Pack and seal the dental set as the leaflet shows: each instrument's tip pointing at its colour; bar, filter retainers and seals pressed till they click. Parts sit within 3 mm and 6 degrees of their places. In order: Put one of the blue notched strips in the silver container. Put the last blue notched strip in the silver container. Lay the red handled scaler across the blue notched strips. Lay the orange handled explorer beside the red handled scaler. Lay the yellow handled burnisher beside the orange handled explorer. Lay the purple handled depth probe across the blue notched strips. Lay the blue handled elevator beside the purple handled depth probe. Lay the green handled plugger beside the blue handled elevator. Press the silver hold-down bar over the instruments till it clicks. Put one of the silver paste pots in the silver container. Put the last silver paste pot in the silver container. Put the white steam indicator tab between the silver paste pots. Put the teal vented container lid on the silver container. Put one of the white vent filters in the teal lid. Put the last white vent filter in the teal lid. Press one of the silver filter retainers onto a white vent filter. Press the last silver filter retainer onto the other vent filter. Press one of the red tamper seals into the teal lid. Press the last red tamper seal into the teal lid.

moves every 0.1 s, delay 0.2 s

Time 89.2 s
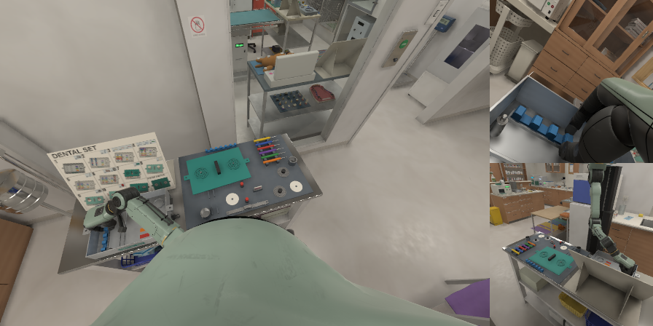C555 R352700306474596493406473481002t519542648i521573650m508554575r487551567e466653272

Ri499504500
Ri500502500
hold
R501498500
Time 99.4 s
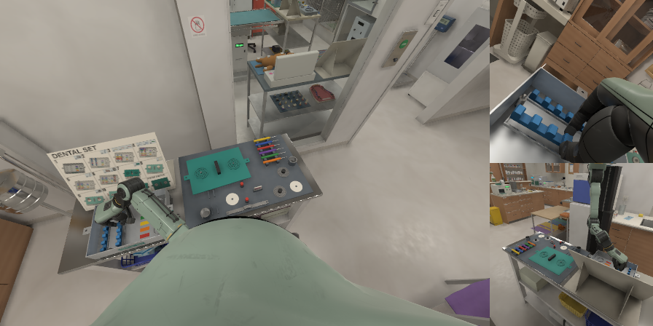C555 R366696310486599495404485475000t520543648i522570650m508554576r487552567e469654273

hold
R502500500500502501500
R504501501499504503500t503512497
R503502501
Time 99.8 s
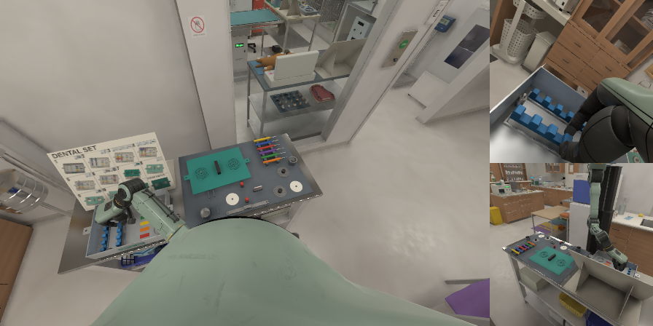C555 R366696310486599495404485475000t520543648i522570650m508554576r487552567e469654273

R501503500499501501500
R500503500
R500504500
R501503501
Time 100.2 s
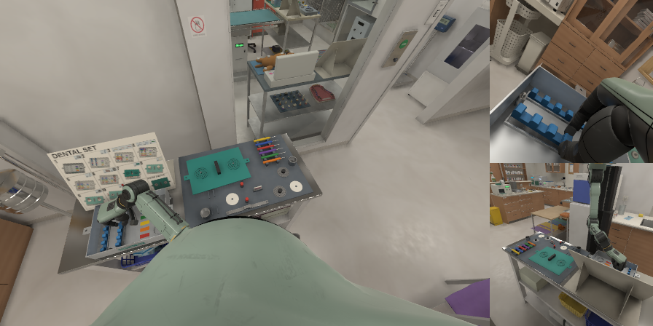C555 R367697311483598494404482479001t520542648i522570650m508554576r487552567e472655272

R502501502
R501502501501500499500
R499503500502500497500
R498503499503500495500
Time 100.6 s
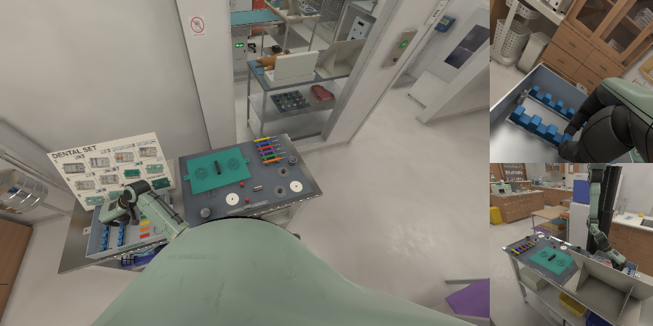C555 R368698311483598494404482479001t520543648i522570650m508554576r487552567e472656272

R498503498503500494500
R499502499502500496500
hold
hold
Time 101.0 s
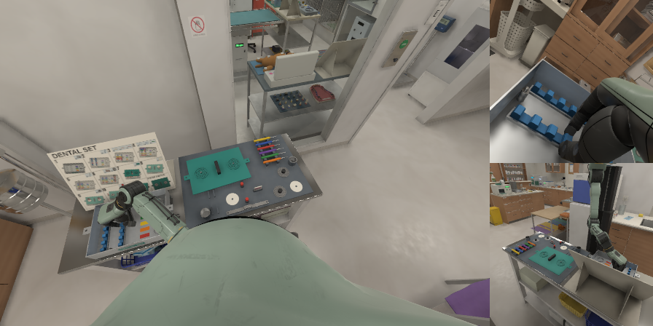C555 R367700311489599498403489479001t520543648i522570650m508554576r487552567e470655272

Rt501507498i501493498
Rt500501500i500499500
Rt500499500i500501500
R500500500
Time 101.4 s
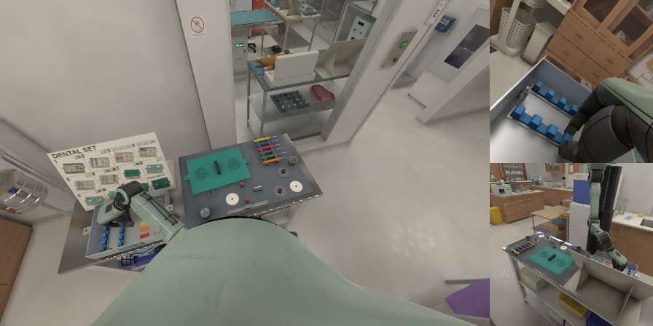C555 R367700311490600499403490479001t520543648i522571650m508554576r487552567e469655272

Rt500499500i500500499
Rt501499500i500501500
Rt501498500i500502500
Rt501498500
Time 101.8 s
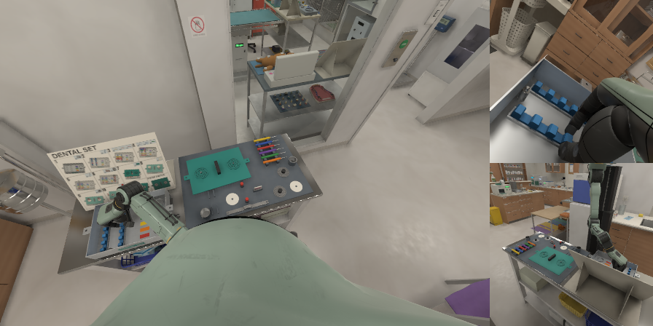C555 R367700311490600499403490479003t520541648i522572650m508554576r487552567e469655272

Rt500499500
R500498500
R501492500m500500502r500499503
R502483500t499499500m500498508r500499506
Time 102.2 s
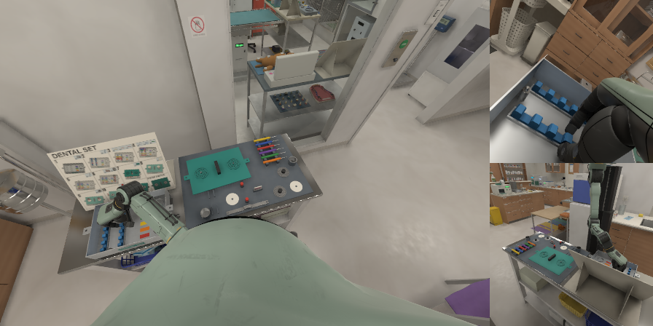C555 R367700311490600499403490479006t520539648i522574650m508554576r487552567e469655272

R507475504500501500500r500499506
R517470511500503499500i499500500m500500503r500499506
R529473518500505499500m500499504r500498505
R539484525500508499500m500499504r500498505
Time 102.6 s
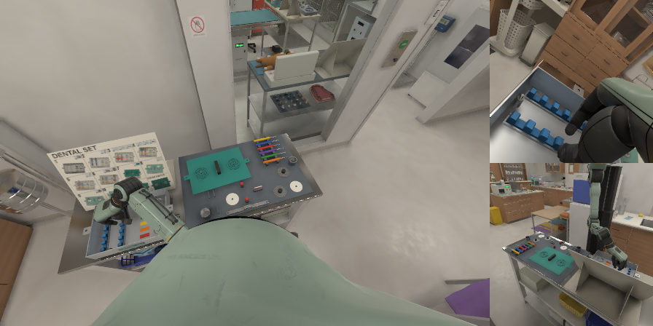C555 R369691312490600499403490480005t520539648i522575650m508552583r487551573e470655272

R545494529500509499500r500498504
R546499531499510499500m500500503
R546501531499511499500
R546501530500512498500m500501502
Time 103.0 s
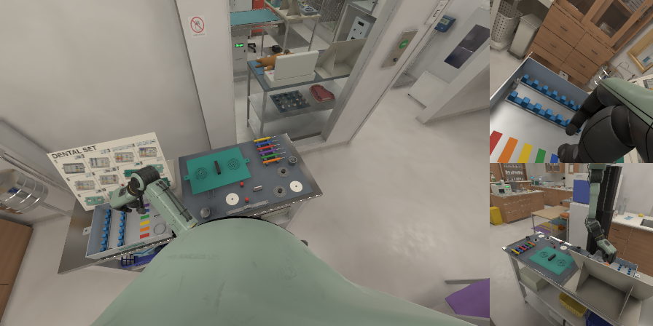C555 R387685323490600500401491492005t520538648i521575650m508551587r487548579e477657272

R546501530500512498500
R546501531500512498500
R546500531500513498500
R546501531500513498500
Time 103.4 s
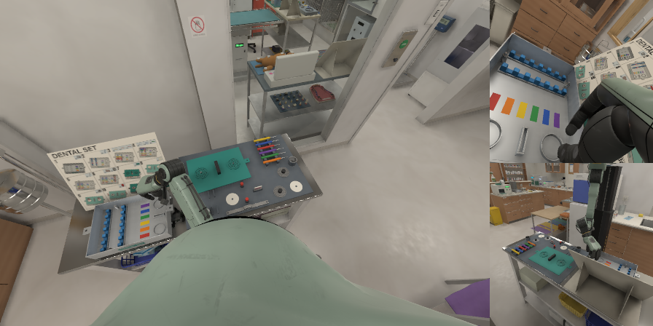C555 R407685337492600501401491510006t520538648i521575650m508552589r487548580e486659271

R546501531500513498500
R546501531500513498500
R546501531500513499500
R546500531500514499500
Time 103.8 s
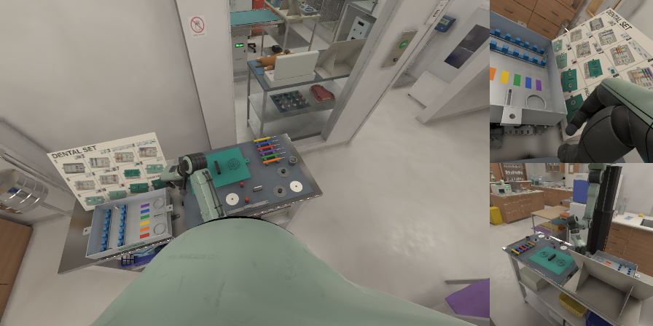C555 R425685349493600502404493527006t520538648i521575650m508552589r487548580e492660271

R546500531500514498500
R546501531500514498500
R546501531500514498500
R545500531500514498500
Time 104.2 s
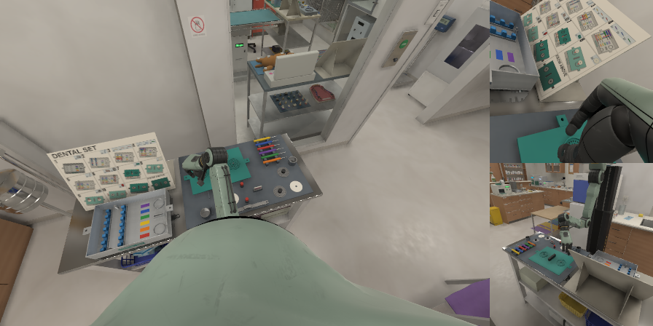C555 R448685364495600503413494548006t520538648i521575650m508552589r487548580e496660273

R546500531499514499500
R546500530499514499500
R546500530500513498500
R545500531500513498500
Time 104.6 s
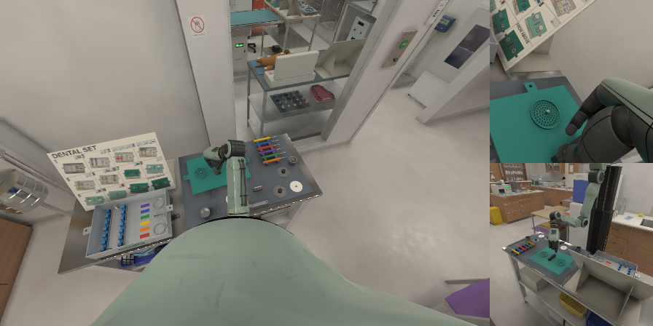C555 R468685378496600502425496566006t520538648i521575650m508552589r487548580e500658279

R545500531500513499500
R545500530500513499500
R546500531500513499500
R546500531500513499500
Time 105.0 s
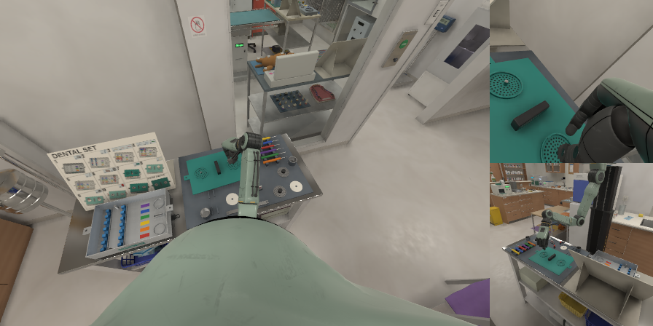C555 R488685391498600501440498580006t520538648i521575650m508552589r487548580e505655287

R545500531500512499500
R545500530500511499500
R546500530500511499500
R546500531500511499500
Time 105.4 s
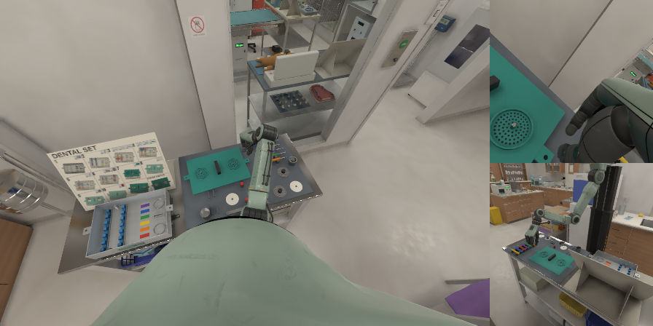C555 R509685405499600500455499590006t520538648i521575650m508552589r487548580e511650297

R544502530500511499500
R541506528501510498500
R534512523501507498500
R521518514
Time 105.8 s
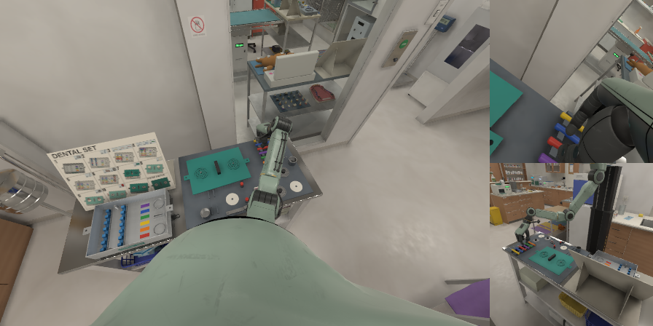C555 R529686418499600499471501596006t520538648i521575650m508552589r487548580e519641308

R509518506501501500500
R502510502
hold
hold
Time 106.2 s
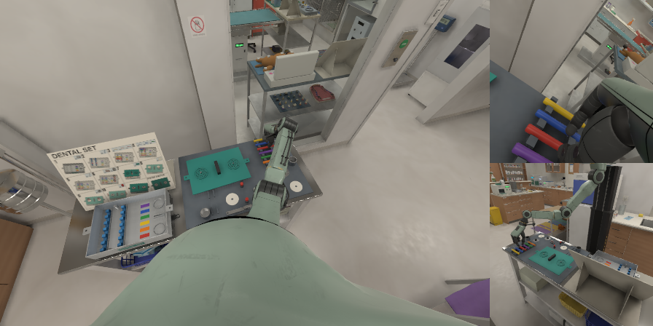C555 R537693424499600499475501597006t520538648i521575650m508552589r487548580e524635314

hold
R499509499
R499516499
R499516499500500499500
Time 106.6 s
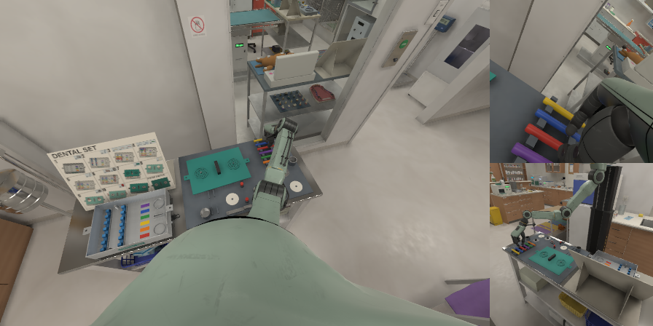C555 R537693424500600500475500597006t520538648i521575650m508552589r487548580e524635314

R500511500
R500507499
hold
Rt500498501
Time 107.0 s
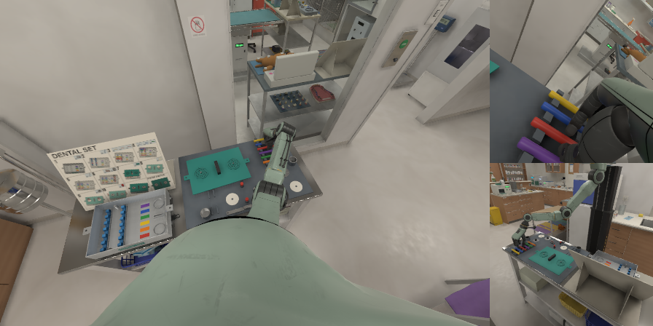C555 R537699424501600500475500597004t520540648i521573650m508552589r487548580e524636314

Rt500497501
Rt500496501
Rt500497501
Rt500502500i501497500
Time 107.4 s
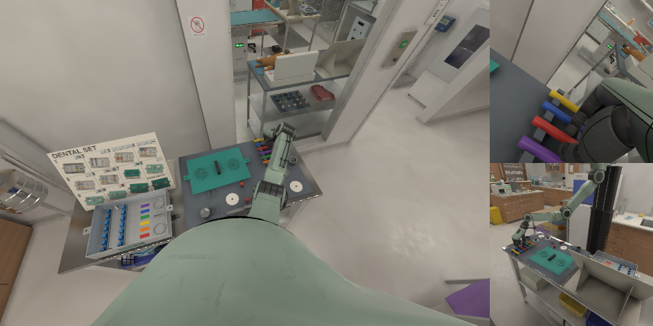C555 R537699424501600500475500597003t520540648i521573650m508552589r487548580e524636314

Rt500501500
Rt500505498i501493498m500500498r500501498
Rt500509498i501490497m500500496r500500496
R500493500
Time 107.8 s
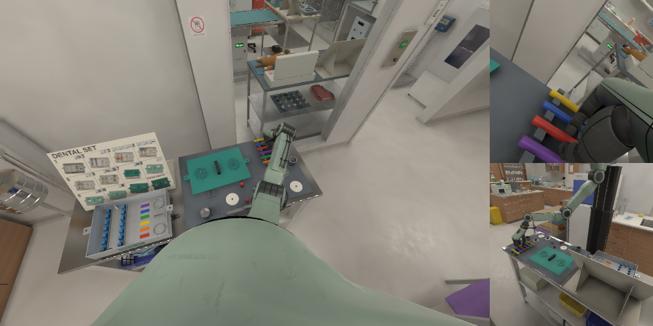C555 R537700423501600500475500597001t520541648i522572650m508552589r487548580e524636314

R500482500t501509498m500500496r500500496
R494472496t501509497i501491497m500500496r500500497
R485467489m500500496r500500497
R473472481499500500500m500500496r500501497
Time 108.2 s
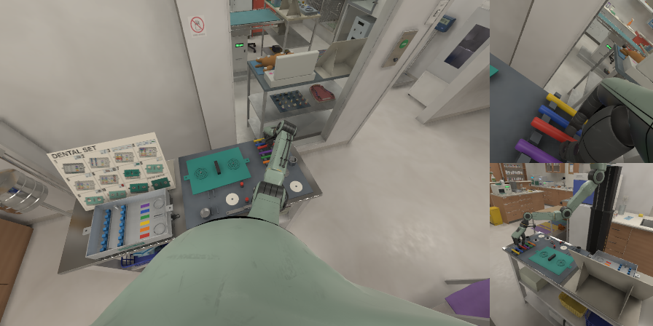C555 R537694423501600500475500597000t519543648i521570650m508552584r487548575e523636313

R463483474498500500500
R458492470497500500500m500500496r500501497
R457497469496500499500
R456500469496500499500m500501497r500501497
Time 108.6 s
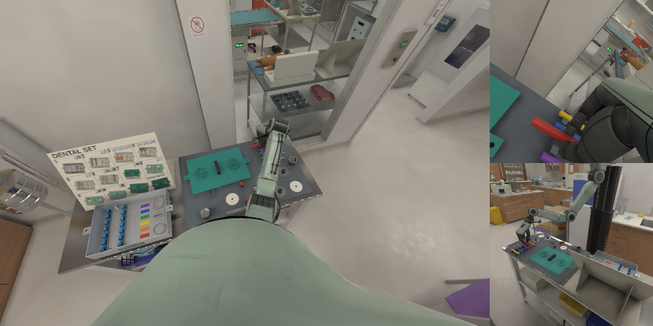C555 R524684414501600499476501597000t519543648i521570650m508553580r487549571e517643306

R456501468496499500500
R456500468496499500500
R456500469497500500500m500501499r500501499
R456501469497500500500
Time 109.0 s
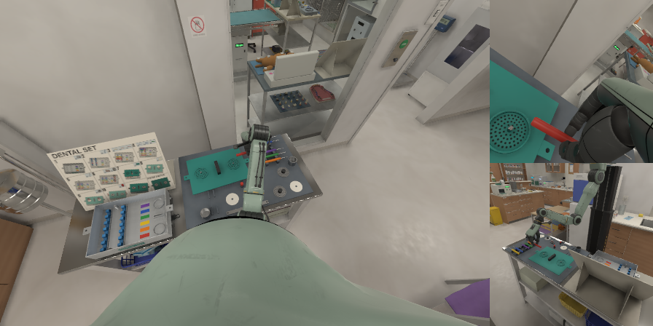C555 R505684399503600495475506597000t519543648i521570650m509554577r487550568e508651295

R456501469496500499500
R456500469496500499500
R456500469496500500500
R457500469496499500500
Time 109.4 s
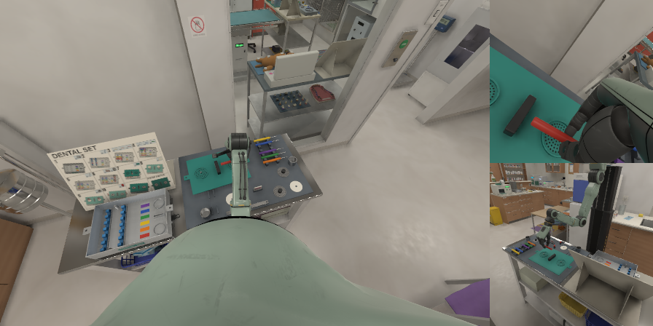C555 R486684385504600491476510597001t519543648i521570650m509554576r487551568e501656285

R457500469496499499500
R457500469496500499500
R457501469496500500500
R457500469497500500500
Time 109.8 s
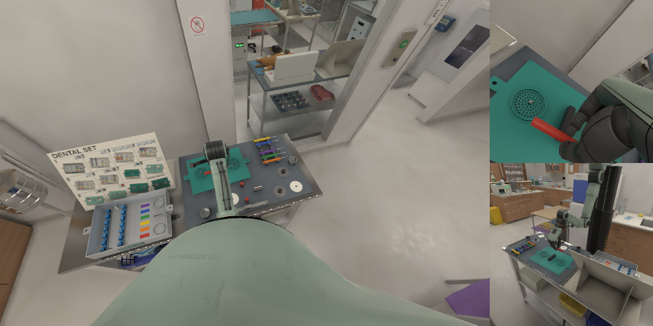C555 R466684371506599486476515596001t519543648i521570650m509554576r487551567e496659277

R457500469497500500500
R457500469496500500500
R457500469496500499500
R457500470496499499500
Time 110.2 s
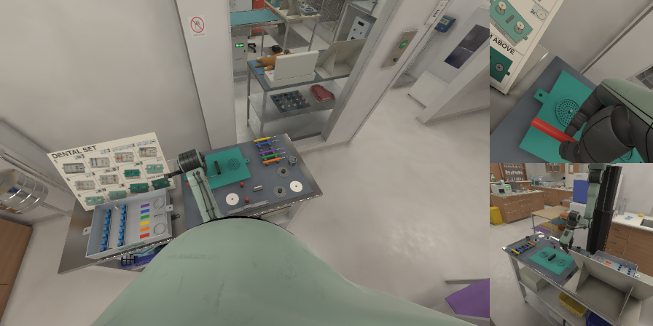C555 R447684357506598482476519595001t519543648i521570650m509554576r487551567e491660271

R457500470496500500500
R457500469497500500500
R458500469497500500500
R458500469496500500500
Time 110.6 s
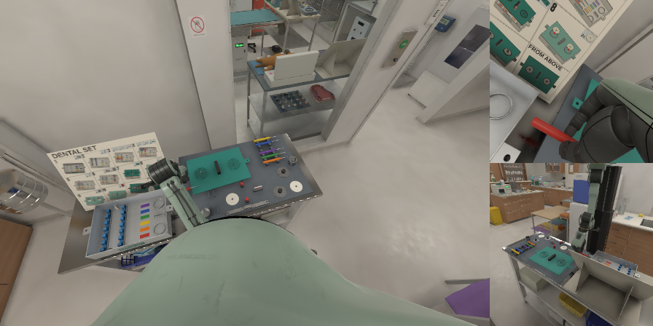C555 R428684343508597477477524594001t519543648i521570650m509554576r487551567e485659270

R457500469496500500500
R457500469497500500500
R457500469497500499500
R458500469497499500500t502509498
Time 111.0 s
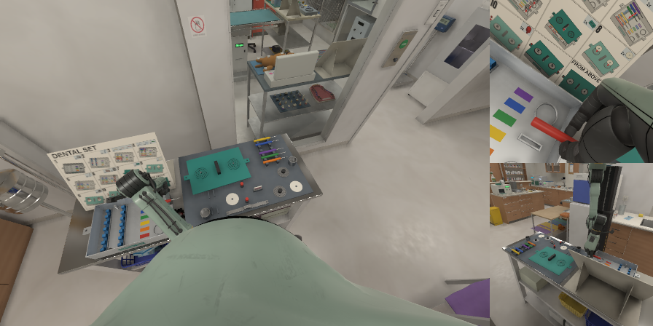C555 R409684328509596473477529593001t519543648i521570650m509554576r487551567e477658269

R458499469497499500500
R457499469497500500500
R457500469497500500500
R458502469498500500500
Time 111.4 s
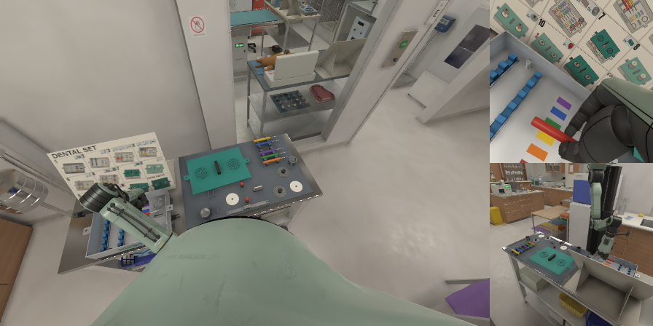C555 R390684314511594469477533592001t520543648i521570650m509554576r487551567e466654268

R459504468498500500500
R466510470
R477518474
R488523481
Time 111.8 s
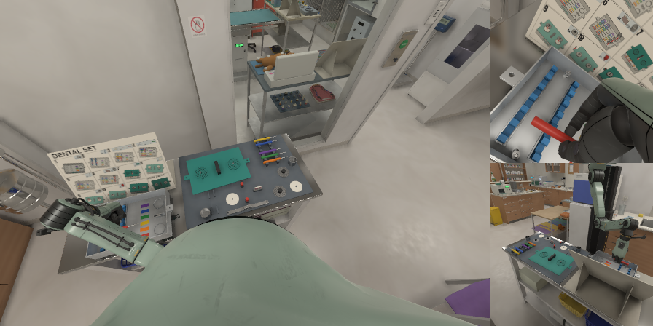C555 R371686300512593466478536591001t520543648i521570650m509554576r487551567e454649266

R498522488
R502515494
R502506499
hold
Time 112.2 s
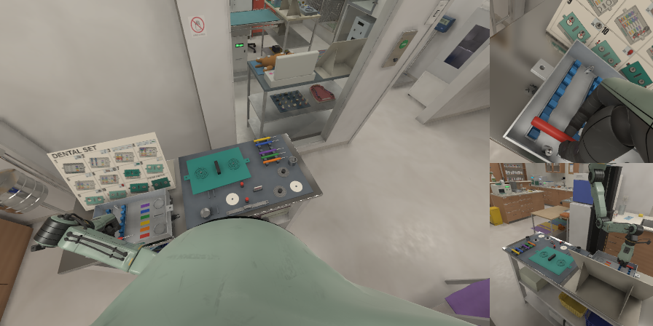C555 R367695292512593466478536591001t520543648i521570650m509554576r487551567e452648262

hold
R500501500
R499503501500501501500
R499505501500502501500
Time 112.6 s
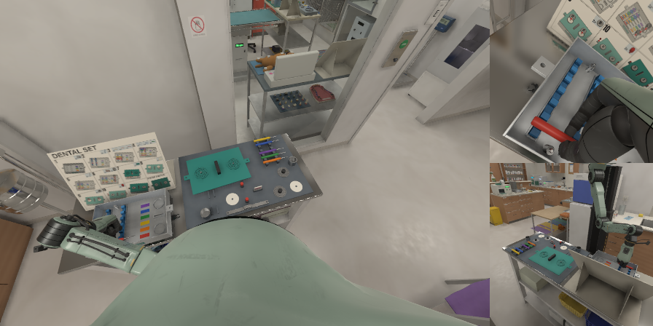C555 R367696292511593466477536591001t520543648i521570650m509554576r487551567e453649262

R500506501
R500506500
R500505500
R500504500
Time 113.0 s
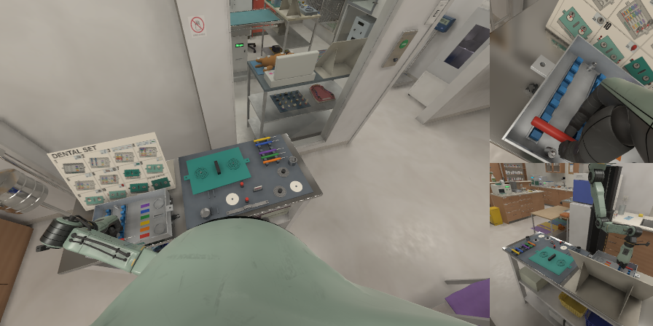C555 R367698293510593466479536591001t520543648i521570650m509554576r487551567e453649262

R500503500
hold
hold
hold
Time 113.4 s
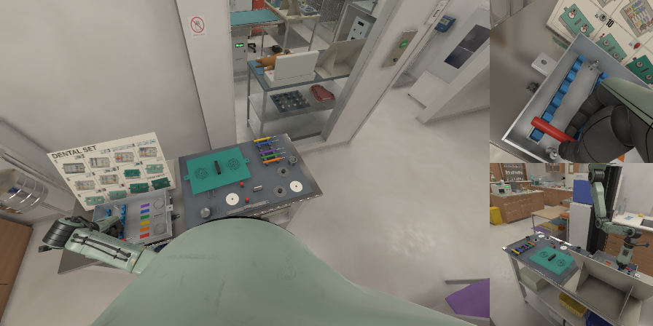C555 R367700293510593466479536591001t520543648i521570650m509554576r487551567e453649262

Rt501505499i501496499
Rt499500500i500499500
Rt500499500i500501500
hold
Rt501499500i500501500
Ri500501500
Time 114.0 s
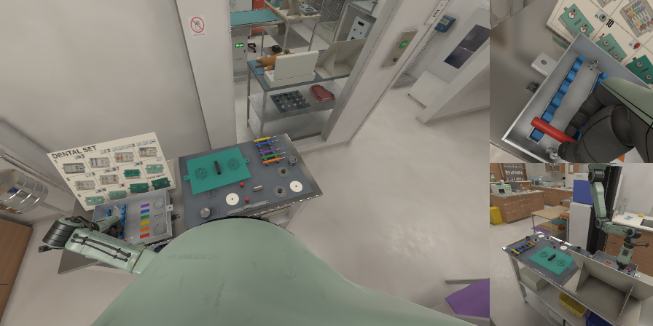C555 R367700293510593466479536591003t519541649i521571650m509554576r487551567e453649261

Rt501498500i500502500
hold
hold
Ri500499500
R500499500t501498500
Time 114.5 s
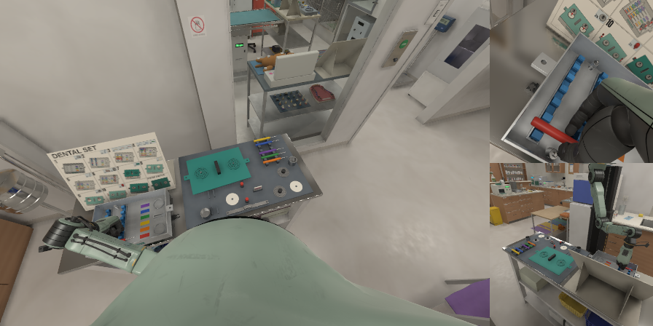C555 R367700293510593466479536591005t520540648i521574650m509554576r487551567e453649261

R500498501
R499492503
R498483506t500499500
R502476511i499501500m500500502r500498505
R511471518t499500500m500498508r500499506
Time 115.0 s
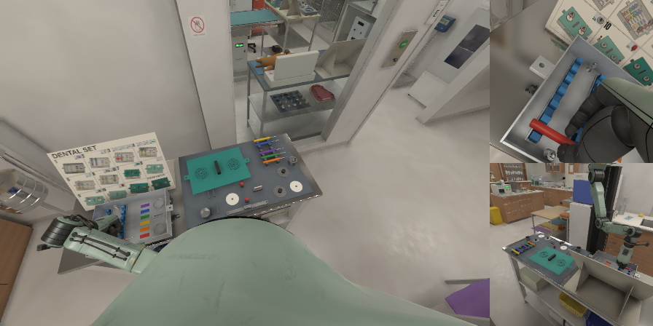C555 R366697294510593466479536591006t520538648i522573650m509554576r487551567e453649262

R523474524501500500500m500499506r500499506
R535484527502500500500i500501500m499499509r500499507
R544493527502500500500m499500506r500499506
R546498527502500500500m499500506r500499505
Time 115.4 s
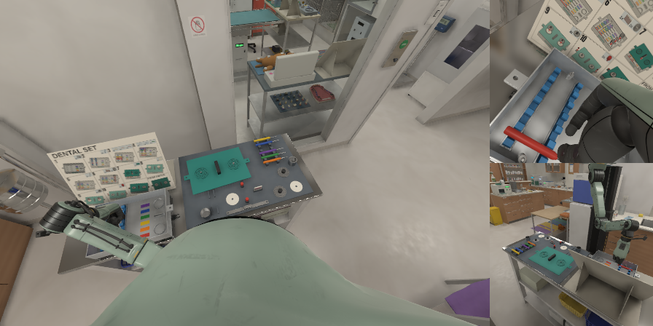C555 R373686302509594467479534591006t520538648i521574650m509553582r487550574e454649265

R547500526502500500500
R547501526502500500500m500500502
R546501525503500500500
R546501525503500500500
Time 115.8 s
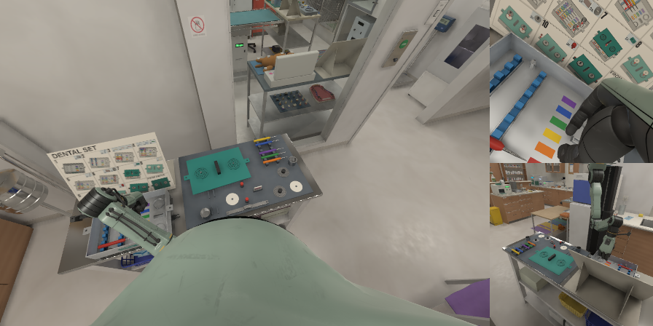C555 R394685314508595470478531592006t520538648i521574650m508553589r487549580e467655266

R546500526503500500500
R546500526503500500500
R546500525503500500500
R546500525503500500500
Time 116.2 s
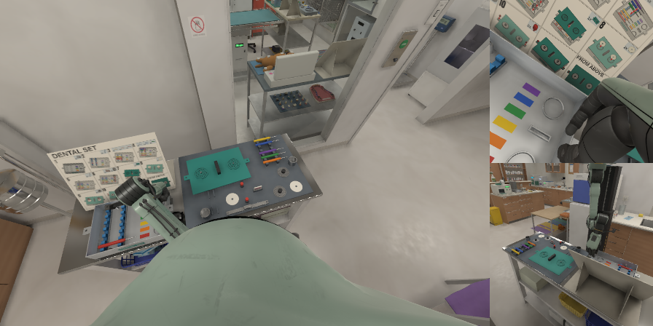C555 R414685326506596474478527594006t520538648i521574650m508552589r487548580e480659265

R546500526503500500500
R546500526503500500500
R545501525504500500500
R546501525504500500500
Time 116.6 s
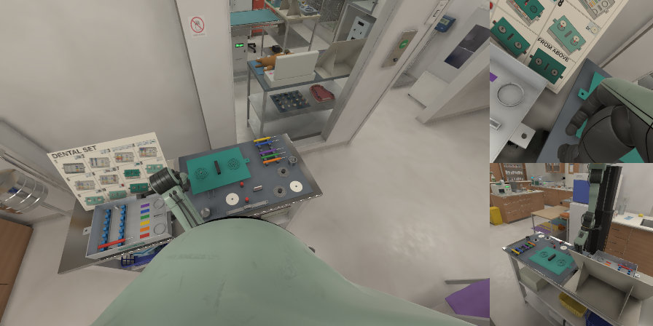C555 R435685338505597478477523595006t520538648i521574650m508552589r487548580e489661263

R546500525503500500500
R545499526503500500500
R546500526504500500500
R546500526504500500500
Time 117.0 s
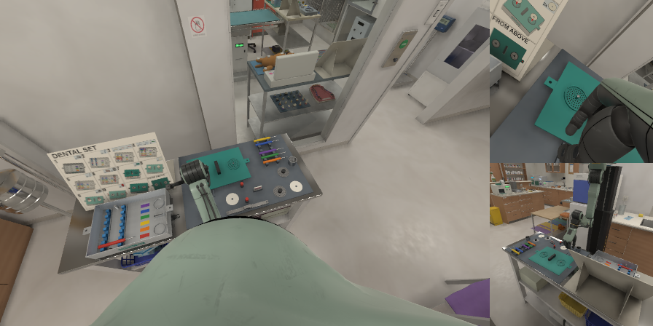C555 R455685349504598482477518596006t520538648i521574650m508552589r487548580e495662262

R546500525503500500500
R546500525503500500500
R546500525504500500500
R546500525504500500500
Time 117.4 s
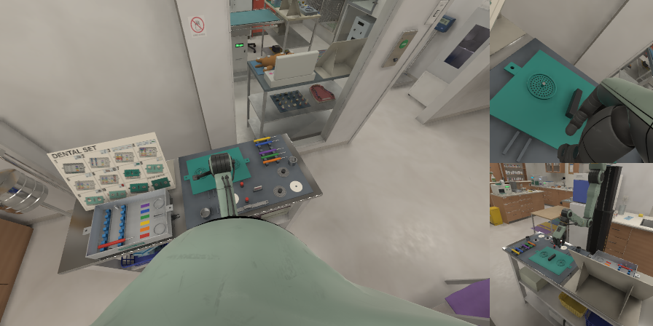C555 R476685361503599487476514596006t520538648i521574650m508552589r487548580e499662264

R546500526503500500500
R545499526503500500500
R545500526503500500500
R546500525503501500500
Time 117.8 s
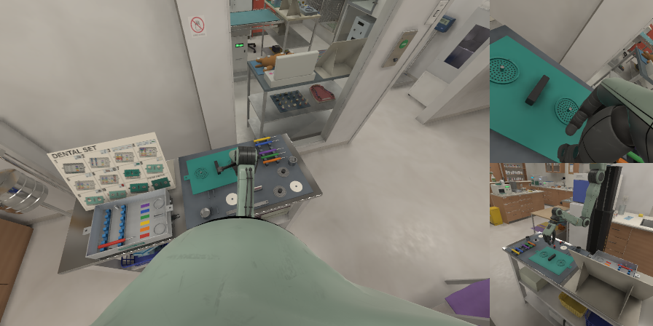C555 R496685373502600491476509597006t520538648i521574650m508552589r487548580e503661271

R546499525503501500500
R546499525503500500500
R546500525503500500500
R546501526503500500500
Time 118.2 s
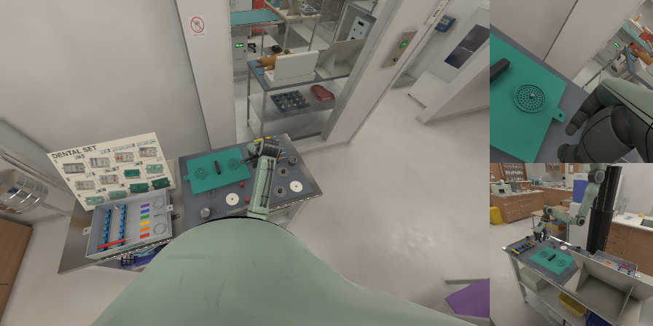C555 R517685385501600495476505597006t520538648i521574650m508552589r487548580e510658280

R544503525503500500500
R541507523503500500500
R532513518
R519519511
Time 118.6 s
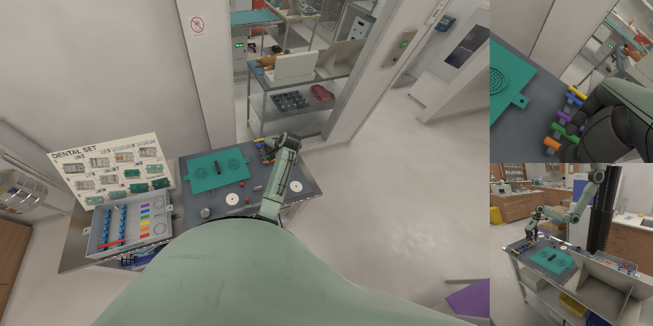C555 R537686396500600499476501597006t520538648i521574650m508552589r487548580e519652290

R507517505
R501508500
hold
hold
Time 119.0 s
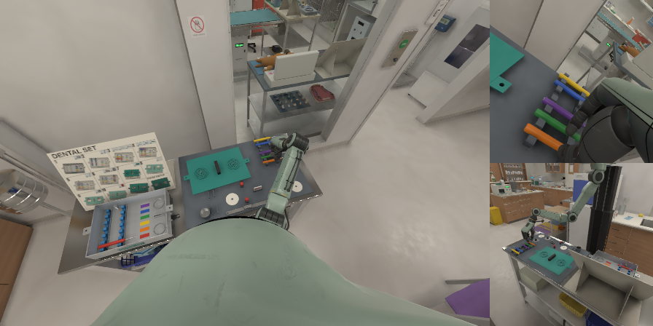C555 R545693400500600499475501597006t519538648i521574650m508552589r487549580e523649295

hold
R499508500
R499516499
R499516498501500501500
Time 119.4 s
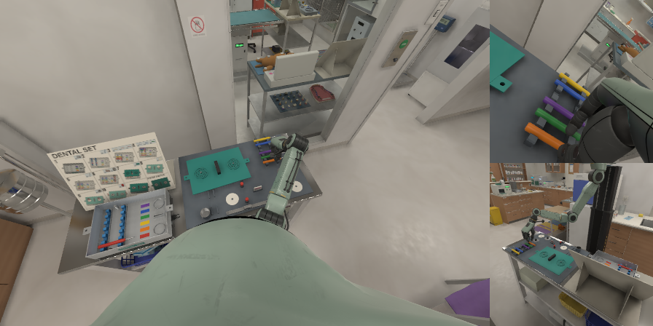C555 R545693400500600500476500597006t519538648i521574650m508552589r487548580e523649294

R500512499
R500506499500500500500
hold
hold
